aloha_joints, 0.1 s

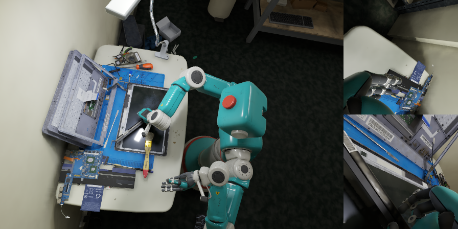R joints 128 9 -108 82 79 -92 108, 456 -26 33, -1 -1 -100, 78 -63 0, 6, tips 11 20 72, 11 43 72, 4 29 44, -6 27 39, -14 27 35. L joints 114 73 -45 142 72 -110 -128, 348 234 203, 99 10 10, -7 -27 96, 63, tips 10 8 81, 14 -69 82, 3 -70 83, -8 -70 80, -19 -69 68. Torso joints 73. Camera 409 274 862, -8 -38 -92, -99 -10 12
[1.997, 1.271, -0.779, 2.476, 1.250, -1.925, -2.239, 1.00, 0.010, 0.008, 0.081, 0.014, -0.069, 0.082, 0.003, -0.070, 0.083, -0.008, -0.070, 0.080, -0.019, -0.069, 0.068, 2.241, 0.152, -1.880, 1.423, 1.385, -1.610, 1.892, 0.09, 0.011, 0.020, 0.072, 0.011, 0.043, 0.072, 0.004, 0.029, 0.044, -0.006, 0.027, 0.039, -0.014, 0.027, 0.035, 0.073]

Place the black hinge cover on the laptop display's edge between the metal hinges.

[1.997, 1.271, -0.779, 2.476, 1.250, -1.925, -2.239, 1.00, 0.010, 0.008, 0.081, 0.014, -0.069, 0.082, 0.003, -0.070, 0.083, -0.008, -0.070, 0.080, -0.019, -0.069, 0.068, 2.223, 0.188, -1.880, 1.385, 1.340, -1.519, 1.730, 0.00, 0.012, 0.022, 0.071, 0.012, 0.039, 0.071, 0.004, 0.029, 0.045, -0.006, 0.027, 0.039, -0.014, 0.027, 0.035, 0.073]
